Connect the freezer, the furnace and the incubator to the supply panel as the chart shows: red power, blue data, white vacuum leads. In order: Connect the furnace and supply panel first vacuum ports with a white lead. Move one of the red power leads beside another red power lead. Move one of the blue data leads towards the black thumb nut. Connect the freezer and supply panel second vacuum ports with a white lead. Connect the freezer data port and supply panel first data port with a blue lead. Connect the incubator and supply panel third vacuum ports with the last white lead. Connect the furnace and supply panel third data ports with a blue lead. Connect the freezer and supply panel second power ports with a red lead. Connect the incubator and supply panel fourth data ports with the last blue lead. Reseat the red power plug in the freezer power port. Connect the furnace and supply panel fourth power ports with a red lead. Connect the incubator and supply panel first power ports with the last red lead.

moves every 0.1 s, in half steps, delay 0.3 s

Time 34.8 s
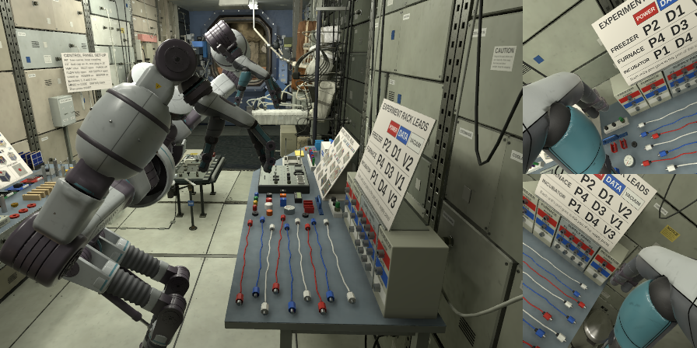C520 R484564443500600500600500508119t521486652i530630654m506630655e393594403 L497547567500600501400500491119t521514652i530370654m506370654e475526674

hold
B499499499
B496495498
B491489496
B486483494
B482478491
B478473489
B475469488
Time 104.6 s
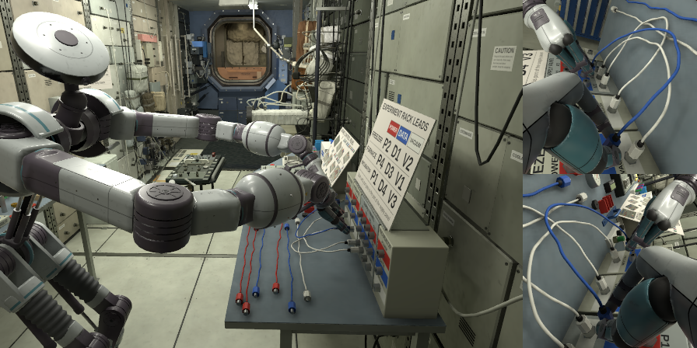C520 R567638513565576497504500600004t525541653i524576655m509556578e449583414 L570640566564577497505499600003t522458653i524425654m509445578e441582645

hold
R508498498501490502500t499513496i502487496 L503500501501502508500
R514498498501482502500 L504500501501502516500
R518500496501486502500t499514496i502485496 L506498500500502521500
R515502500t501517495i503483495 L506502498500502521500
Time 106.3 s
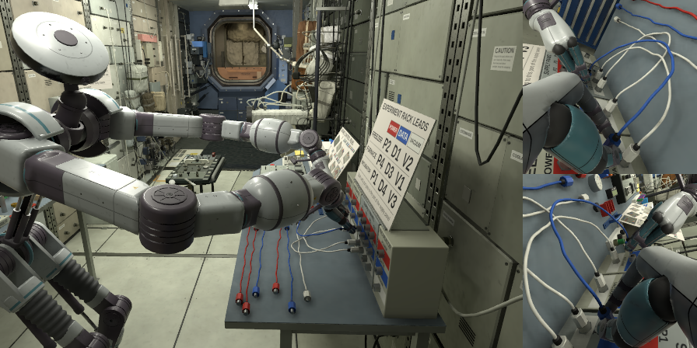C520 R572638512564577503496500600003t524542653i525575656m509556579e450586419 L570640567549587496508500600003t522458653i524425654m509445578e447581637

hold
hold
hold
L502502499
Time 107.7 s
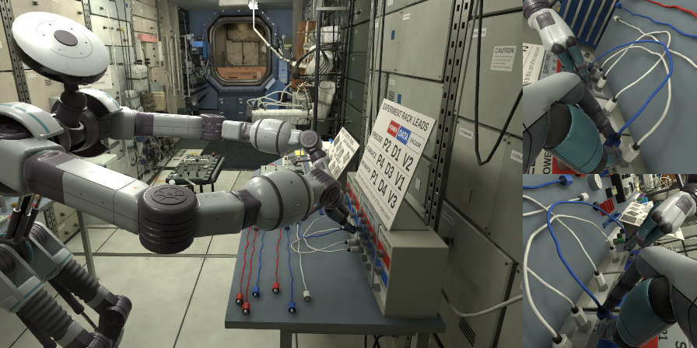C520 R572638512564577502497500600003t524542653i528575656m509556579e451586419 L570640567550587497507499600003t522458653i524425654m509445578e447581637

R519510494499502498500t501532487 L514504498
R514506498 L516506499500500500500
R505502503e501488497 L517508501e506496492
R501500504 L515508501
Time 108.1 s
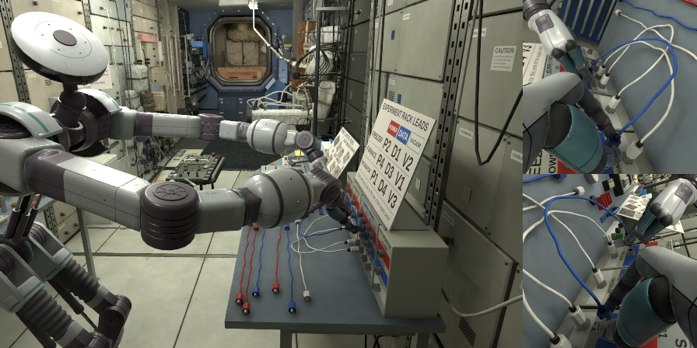C520 R573638512564577499501500600002t524542653i525575655m509556579e451585420 L571639567555584498505499600003t521457653i526425654m509445578e445581639

R497500503 L515504501
hold
hold
L513502502
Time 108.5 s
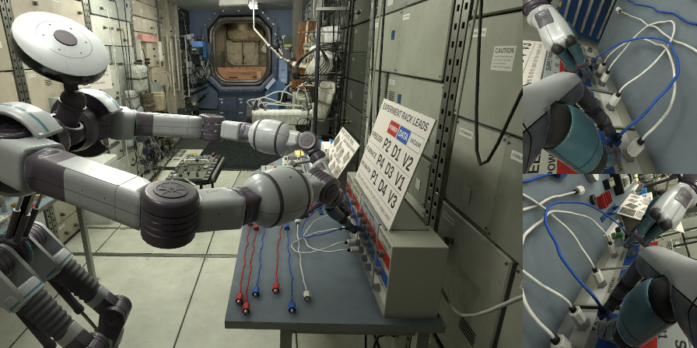C520 R573638512565576498502500600003t524542653i525575655m509556579e451583419 L573640567555584498505499600002t522457653i526425655m509445578e446581638

hold
hold
R501502502500506500500 L507502502
R503504501500512500500 L501502502
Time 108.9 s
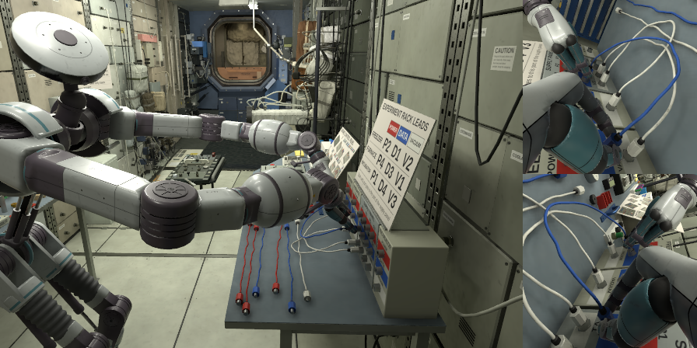C520 R573638512565576499502500600003t523542653i525575655m509556579e451583419 L573640567555584498505500600002t523457653i526425655m509445578e446581637

R510506499 L494504502
R520508496t503530488i504469487 L490504501
R525510492t504531488i505468486
R529512491t502532487i504467485
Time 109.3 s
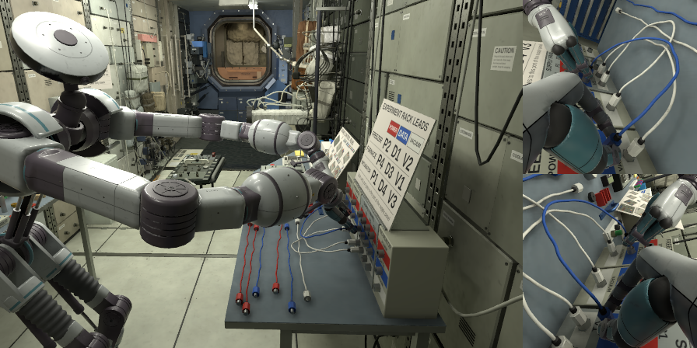C520 R573638512565576496506500600003t522542653i525575655m509556579e451582419 L572640567555584498505499600002t522457653i526424655m509445578e446581638

R527514491 L504506501
L506508500
R517506495
R508502499
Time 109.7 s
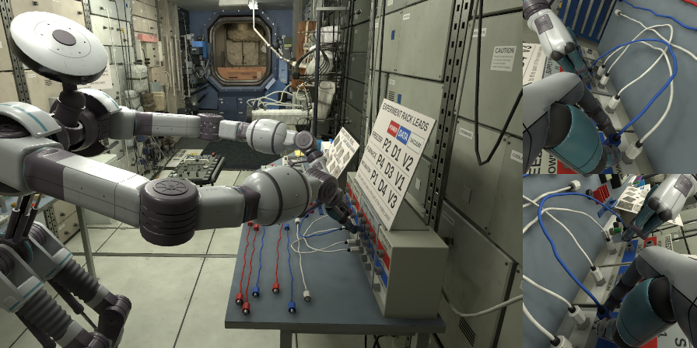C520 R573638513564577496507500600003t524542653i525574655m509556579e452583420 L570639567555583498505499600002t521457653i526424655m509445578e445581639

R503500501
R499500503
hold
R501498502
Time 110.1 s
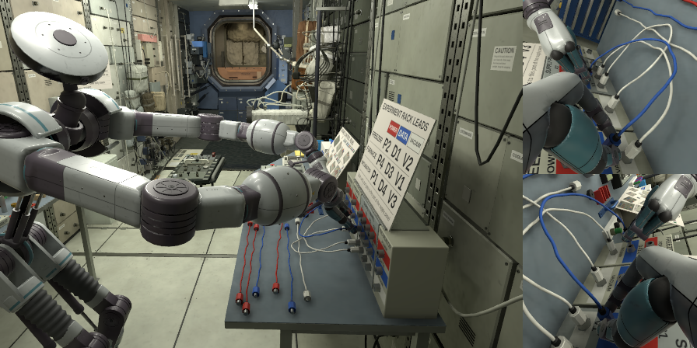C520 R573638513564577495507500600003t523541653i525574655m509556579e452582420 L571640567555584498505499600002t521457653i526424655m509445578e445581640

hold
hold
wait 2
L498498501
hold
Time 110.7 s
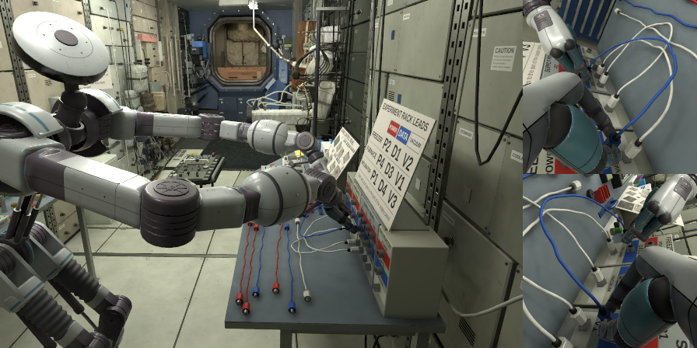C520 R573638513564576495507500600003t522541653i524574655m509556579e451582419 L571640567555584498505499600002t521457653i526424655m509445578e445581640

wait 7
Rt504532487i506469486 L504500499499496504500
Rt504531488i506470487 L507500496500492506500t506473490i503527489
Rt503530489i505471488 L509498495t506474490i503526489
Rt503529489i505472488 L508500498501498502500t506475491i503525490
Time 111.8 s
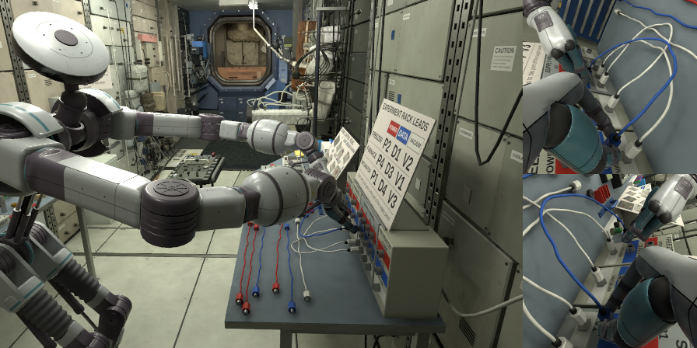C520 R573638513564576495507500600003t522541653i524574655m509556579e451582419 L571640567555584498505499600002t521457653i526424655m509445578e445581640

Ri505473489 L508500499t505475491
Rt502528490 L508502499t505476491
Rt502527490 L511502501
L513502502t503476491i501524490
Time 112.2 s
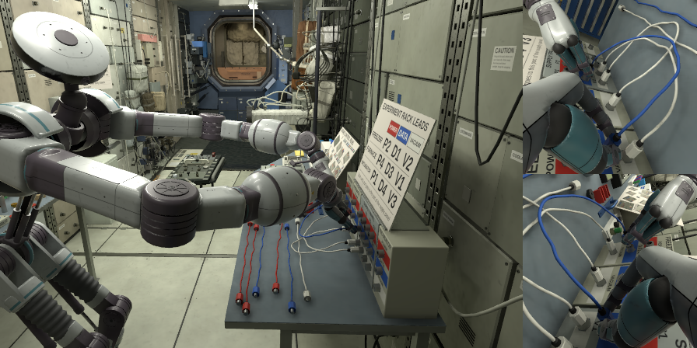C520 R573638513565576495508500600003t523541653i529574655m509556579e451582419 L572640566552585500501499600003t522457653i526424655m509445578e446580638

hold
Rt504527490 L512502505
hold
Lt500477491
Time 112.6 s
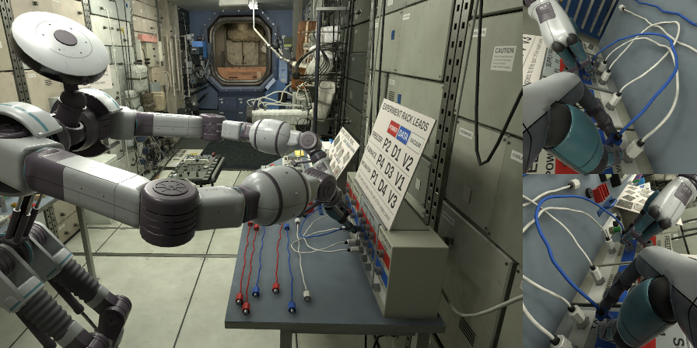C520 R573638512565576495508500600003t523541653i532573655m509556579e451582419 L573640566552586500501500600003t524457653i527425655m509445578e447581636

R497504505
Rt505527490 L512502505i503523491
L506502504
L499502504
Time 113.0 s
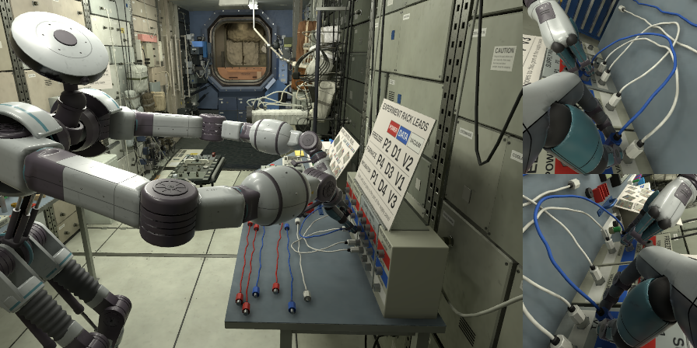C520 R573637512565576495508500600003t523541653i533573655m509556579e451582419 L573640566551586499502500600003t524458653i525425654m509445578e447581636

Rt506527490i496473488 L493502504e494492513
L489500504
L490498501
Rt506527490i494472488 Lt505477492
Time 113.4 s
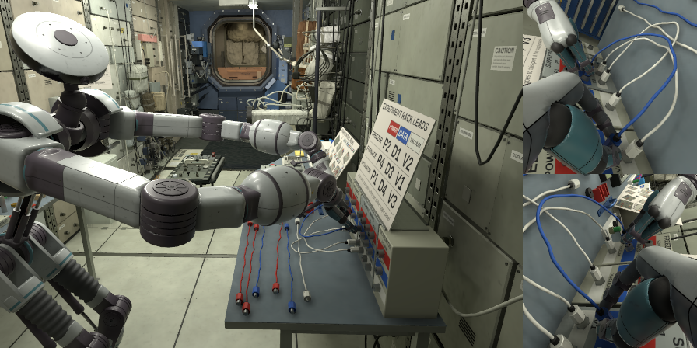C520 R573637512565576495508500600003t524541653i533573655m509556579e451582419 L572640566552586500502499600003t522458652i526425654m509445578e447581637

hold
hold
Rt507528490i497473488
hold
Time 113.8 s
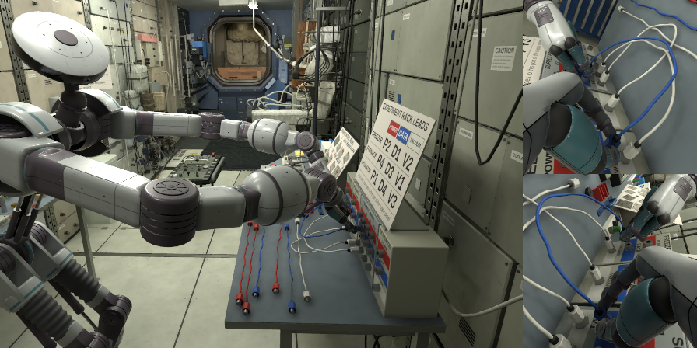C520 R574637512565576495508500600003t525541653i534573655m509556579e451582419 L571640567552585500501499600003t520458652i526425654m509445578e446580639

hold
Lt506476492
Rt508528490
hold
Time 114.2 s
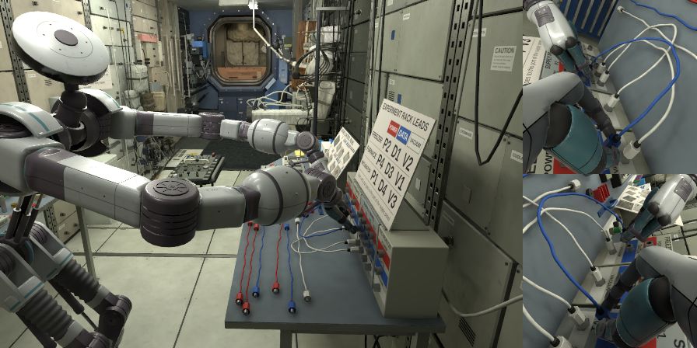C520 R573638513565576495508500600003t525541653i530574656m509556579e451582419 L571640567552585500501500600003t520458652i526425654m509445578e446580639

hold
hold
hold
hold
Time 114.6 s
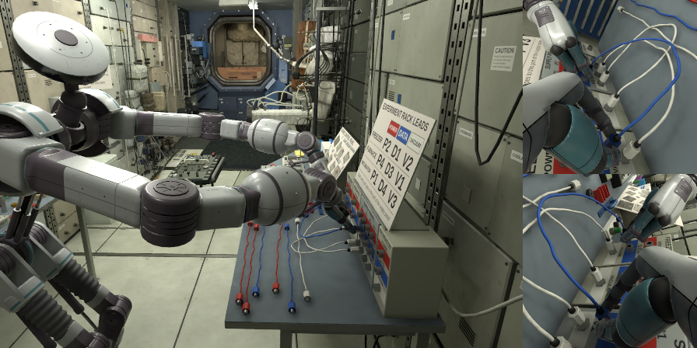C520 R573638513565576495507500600003t526541654i529574656m509556579e451582419 L571640567552585500501500600003t521458653i526425654m509445578e446580639

L504500501501494502500
L508500499501490504500t507476492
L510498497501492502500
Rt509528489 L508498498
L506500500
L509500501
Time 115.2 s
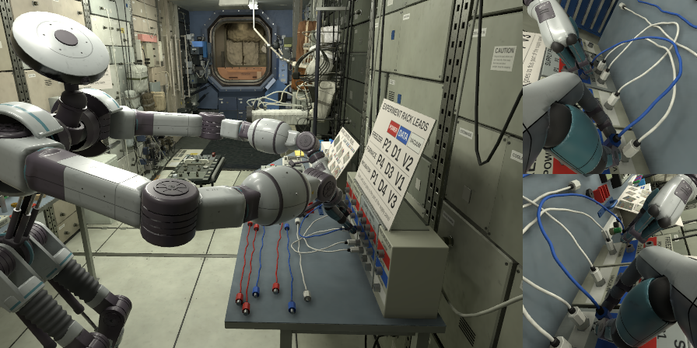C520 R573638513565576495507500600003t526541654i529574656m509556579e451582419 L571640567551586502498499600003t521458653i526425654m509445578e446579638

L511502503
L513502502
L514504504
L512504505
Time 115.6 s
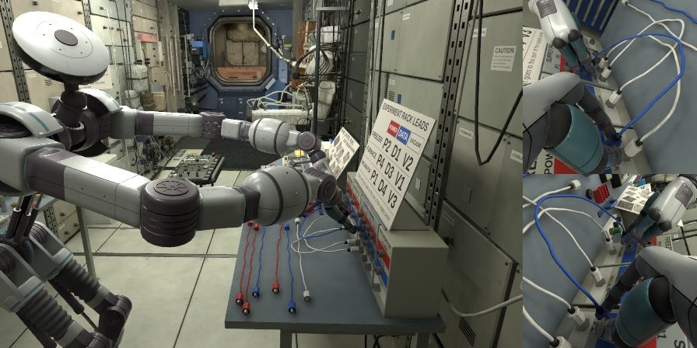C520 R573638513565576495507500600003t527541654i529574656m509556579e451582419 L573640567551586503497499600003t524458653i526425654m509445578e447579637

L510504505500498500500
Lt498476491
hold
L508506506
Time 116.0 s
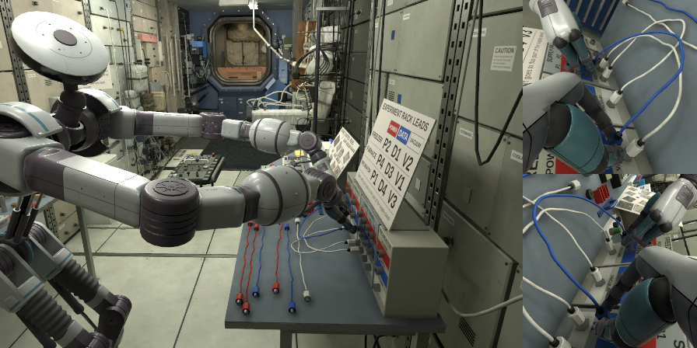C520 R573638513565576495507500600003t527541653i529574656m509556579e451582419 L573640566551586502497499600003t526458653i526425654m509445578e447579636

L502506506
L496504506
L490504503
L490502501t504476491
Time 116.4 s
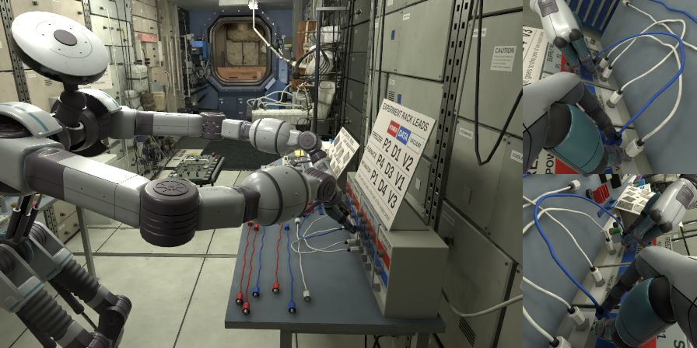C520 R573638513565576495507500600003t527541653i529574656m509556579e451582419 L573640567550586502496499600003t525458653i526425654m509445578e447579637

hold
hold
hold
Lt506476491
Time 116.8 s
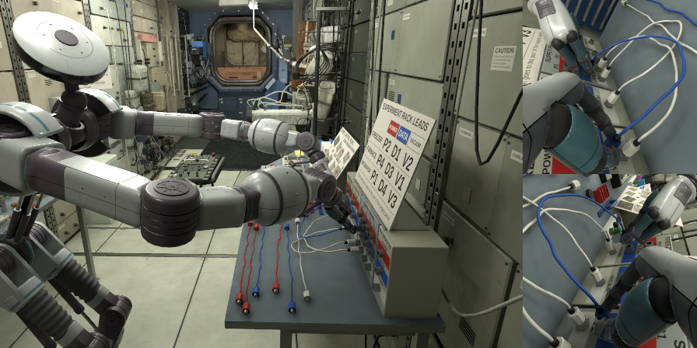C520 R573638513565576495507500600003t527541653i529574656m509556579e451582419 L571641567551586503496499600003t521458653i526425654m509445578e446579639

hold
hold
hold
hold
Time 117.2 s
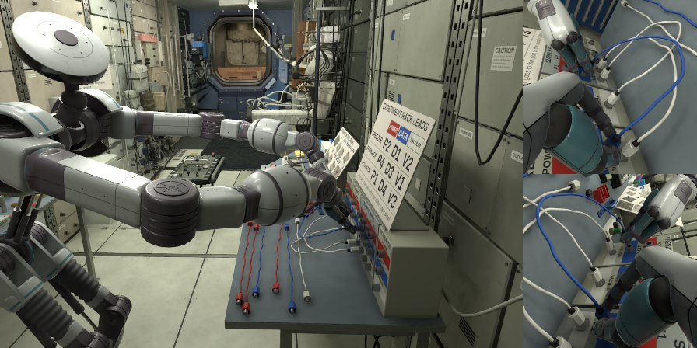C520 R573638513565576495507500600003t527541653i529574656m509556579e451582419 L571641567551586503496499600003t521458653i526425654m509445578e446579639

Lt507476491
L499498498500502500500
L503496495500506500500
L506492492498508501500
L506496494
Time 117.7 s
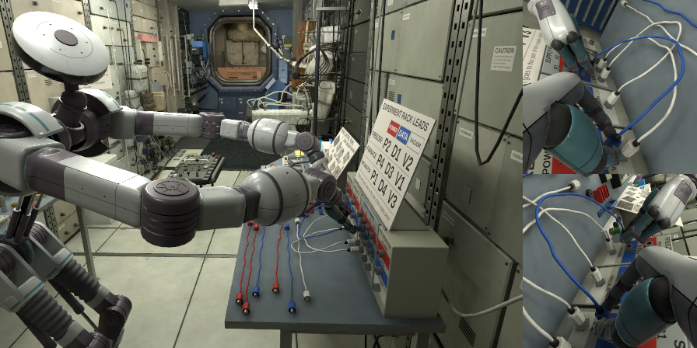C520 R573638513565576495507500600003t527541653i529574656m509556579e451582419 L571641567551586503496499600003t522458653i526425654m509445578e446579639

L508498498501502502500
L509500501
L511500501
L509502503
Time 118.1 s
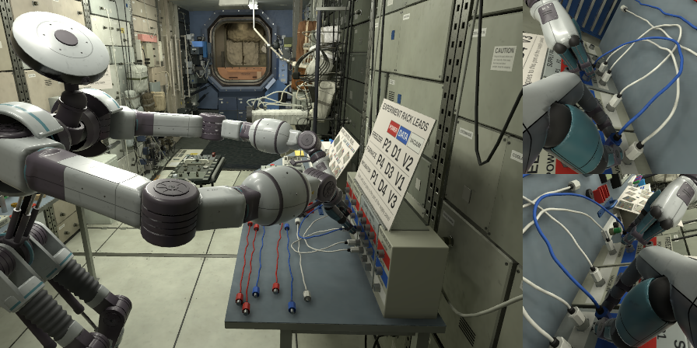C520 R573638513565576495507500600003t527541653i529574656m509556579e451582419 L572640566550586500500500600003t524458653i526425654m509445578e447580637

L509504501
L509504501
Le504494494
hold
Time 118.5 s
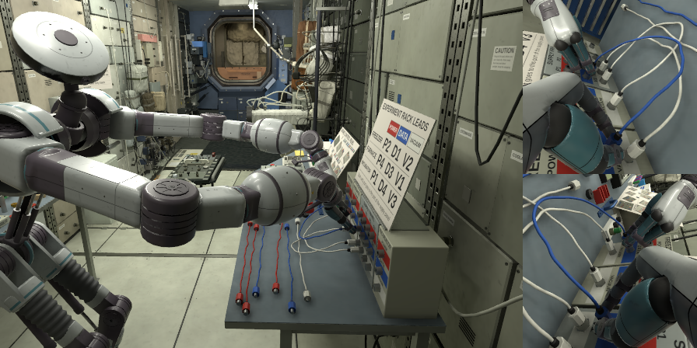C520 R573638513565576495507500600003t527541653i529574656m509556579e451582419 L573640566550587500500500600003t525458653i526425654m509445578e448580635

hold
hold
L513506506500502500500t504473490i503526490
L520510510500504500500t504471488i504529488
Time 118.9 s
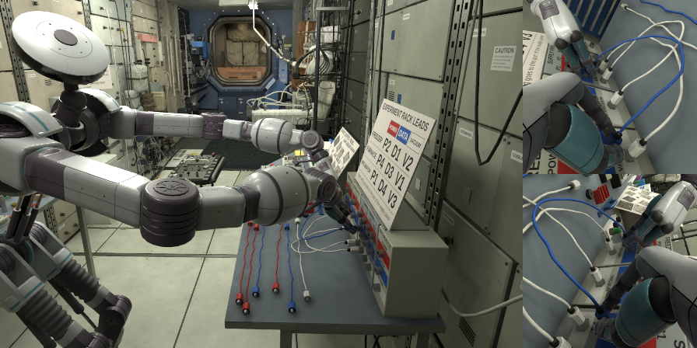C520 R573638513565576495507500600003t527541653i529574656m509556579e451582419 L574639566550587500500499600003t526458653i526425654m509445578e449579635

L525510511500504500500
L526510510t499471488
L522510510
L518510509
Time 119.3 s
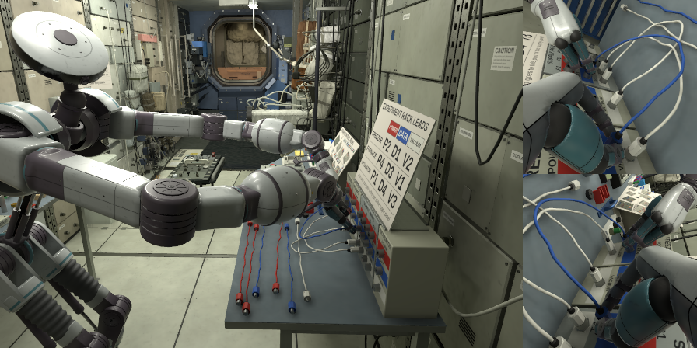C520 R573638513565576495507500600003t527541653i529574656m509556579e451582419 L575640566550587499502500600003t527457653i524425654m509445578e449580633

L510506505
L503502501
L498502501
L496500499
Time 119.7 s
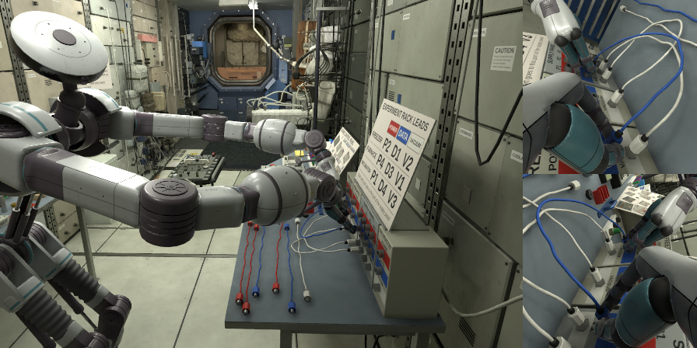C520 R573637513565576495507500600003t527541653i529574656m509556579e451582419 L576640567549587498504500600002t527457652i524424654m509445578e450581631

L496500499
Rt507527490
hold
hold
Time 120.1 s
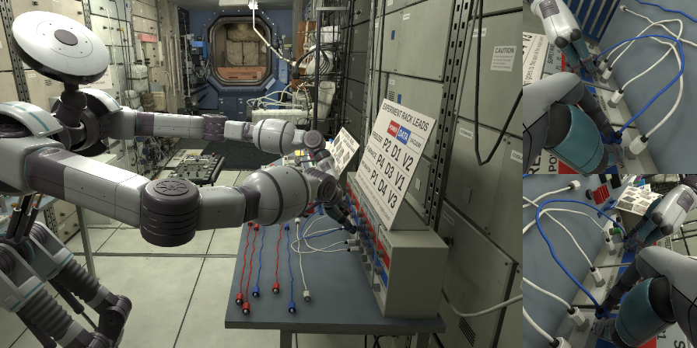C520 R573638513565576495507500600003t527541654i529574656m509556579e451582419 L575640567550587499503500600002t525457652i524424654m509445578e450580633

Rt505521493i499477491 Lt501478492i504523492
Rt502507498i499493498 L500500500t500492498i501508498
Rt500499500i501500500 Lt500501500i500499500
Ri501501500
Rt501499500i501500500 Lt500501500
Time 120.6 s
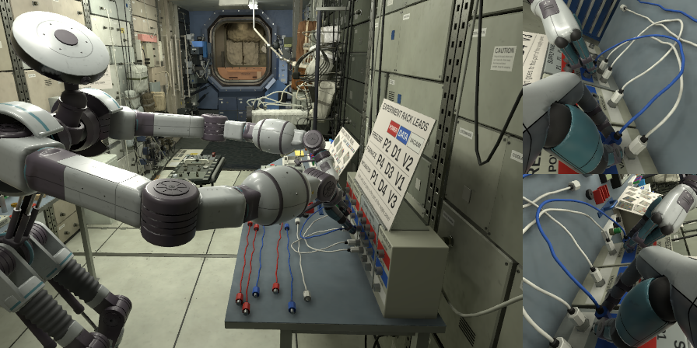C520 R573638513565576495507500600004t527541654i529574656m509556579e451582419 L575640567550587499503500600002t525457652i524424654m509445578e449580633

R498498501i501500500 L498498501i500500499
R485482500t501497500i501502500e498480486 L487478500t500502500i500498500
R468462498500502500500t499494499i499507499m500499504 L473458500t499508500i499493500m500501503
R447450479500504500500t496491499i496510498m500500507 L453444504499498498500t498511500i499492500m500500507e471462553
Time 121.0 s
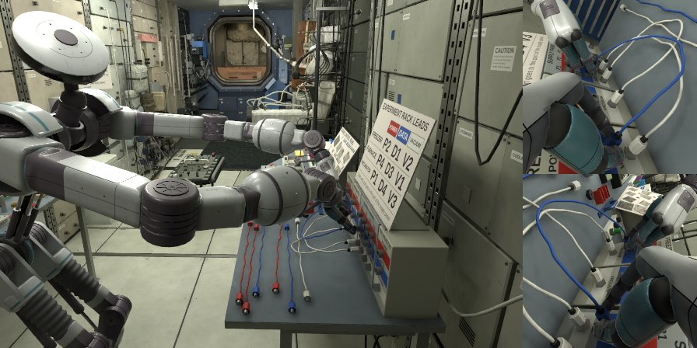C520 R573638513565576495507500600007t527539654i529576656m509556579e451582419 L575640567550587499503500600006t525459653i523422655m509445578e449580633

R432456457501508502500t495494500i495508499m500500507 L439452505500496500500t497508500i499495500m500499509e463464560
R431474430501518502500t496497500i496504500m500500508 L437468507502488499500t498503500i500499500m500500508
R438492419501526502500i497500500m500500506 L443490506502480499500m500500503
R450508422499532503500t499501500i498499500m500499506 L451506505502472499500m500500503
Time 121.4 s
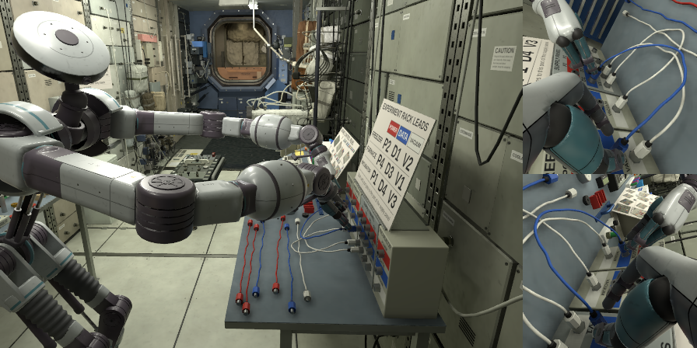C520 R567632512565576494509500600015t526533653i528582655m509555582e449577413 L571633567550586499502499600015t524466653i523416655m509445581e446576639

R458508436499536503500 L457506503501466497500t499500500m500500503
R464504446500540500500 L463504501501464497500
R467504450500540500500t499500500 L463506503503462497500m500500502e478470524
R468506453498540501500 L466506500503462497500m500500502e486478515
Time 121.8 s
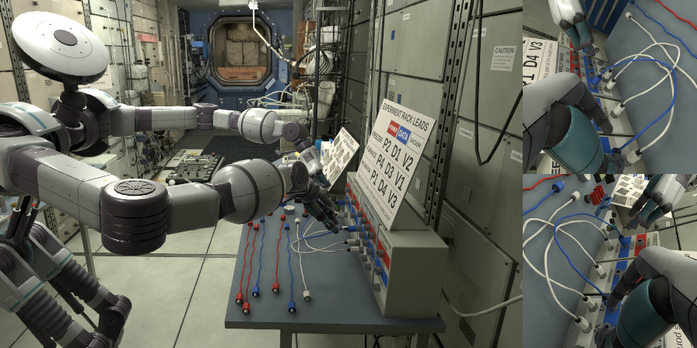C520 R554629497563576484525500597019t522530653i523586655m509555591e440575397 L559630569551586508489498599019t522469653i523415655m509445588e438570650

R471504455498540501500 L470504499503462497500e492488509
R472508459498540501500 L472510498503462497500e497502503
R476508459498540501500 L475510500503460497500e500510500
R477508461499540498500 L475510502503460495500e504512494
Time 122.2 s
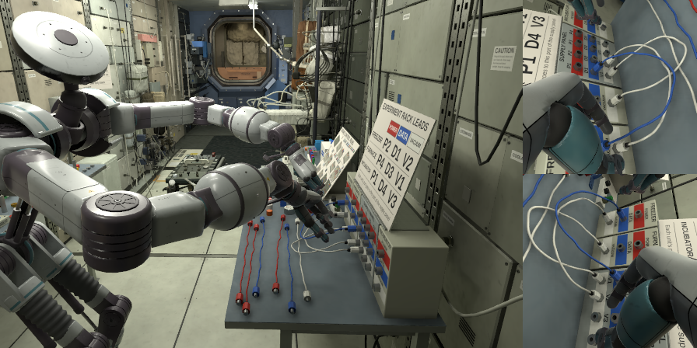C520 R547630485556577468550500587018t522531653i523585655m509554592e435578390 L551631570549584523463496593019t521469653i523415655m509445592e434565655

R475514462498540501500 L475514502503460497500
R478514463498540501500 L477514499505462496500
R481518466498540501500 L479518498505462496500
R481526468498540501500 L481526500505460496500
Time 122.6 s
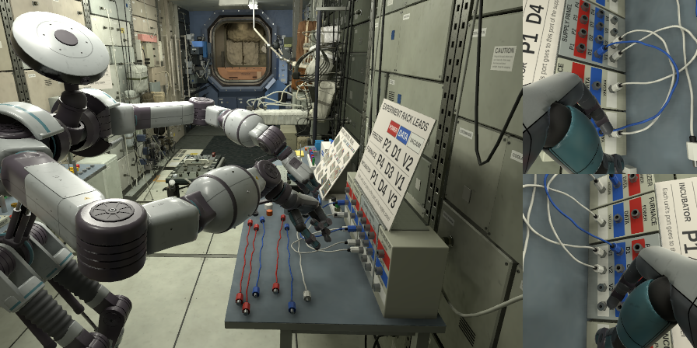C520 R542631477545577455571499570018t521531653i523585655m509554592e433582389 L546633571543583537440496580019t521469653i523415655m509445593e433566656

R485528471498540501500e513514521 L484530501503460497500
R486530475498540501500 L487532498505460496500
R488534476496540501500 L487534500505460496500e531520461
R489542480496540501500 L489540499505460496500e534522456
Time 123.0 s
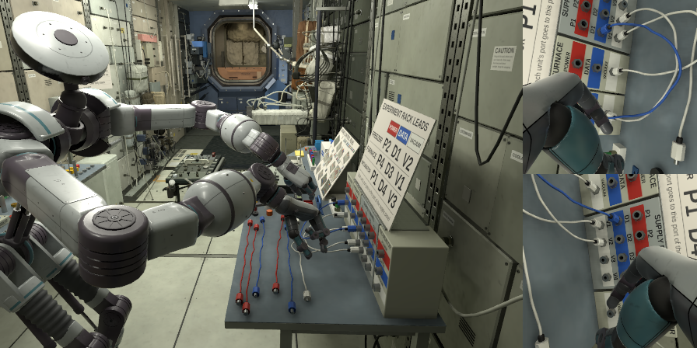C520 R537635469531577444588499548018t521531653i523585655m509554592e433585390 L541636572533580549420496561019t521469653i523415655m509445593e436570652

R492544482498538501500 L492542501506460498500e533524454
R493540485498534501500 L492544501506462498500e530530455
R493536485499532503500 L493538498506468498500e526526458
R494528489498526501500 L494530500504474499500e521520466
